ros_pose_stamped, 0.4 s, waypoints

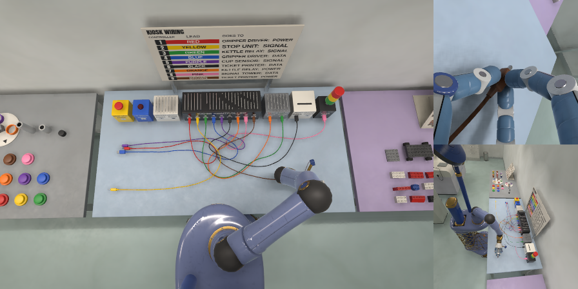R 311 -438 37, -10 -80 -59, -90 -18 40, 9, tips 0 -15 145, 7 4 142, -13 7 145. Base. Camera 189 39 1264, 26 0 -97, -3 -100 0
pose: {position: {x: 0.3109, y: -0.4381, z: 0.0372}, orientation: {x: 0.742, y: -0.494, z: 0.201, w: 0.406}}
gripper: {position: 0.0087}
thumb: {thumb_x: 0.0000, thumb_y: -0.0145, thumb_z: 0.1452}
index: {index_x: 0.0070, index_y: 0.0041, index_z: 0.1424}
middle: {middle_x: -0.0126, middle_y: 0.0071, middle_z: 0.1454}
base: {forward: 0.0000, left: 0.0000, turn_left: 0.000}

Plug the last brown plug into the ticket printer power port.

pose: {position: {x: 0.3450, y: -0.4348, z: 0.0822}, orientation: {x: 0.796, y: -0.388, z: 0.266, w: 0.381}}
gripper: {position: 0.0000}
thumb: {thumb_x: 0.0000, thumb_y: -0.0049, thumb_z: 0.1410}
index: {index_x: 0.0009, index_y: 0.0005, index_z: 0.1398}
middle: {middle_x: -0.0018, middle_y: -0.0015, middle_z: 0.1392}
